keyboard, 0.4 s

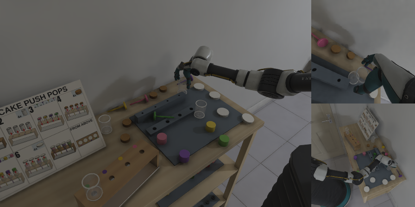R 145 716 1015, 0 100 -1, -53 1 85, 76, tips 15 1 125, 24 92 126, 7 93 126, -10 40 66, -21 39 60. Base. Camera 803, 0 65 76, 100 -1 0

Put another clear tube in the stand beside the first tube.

> f3
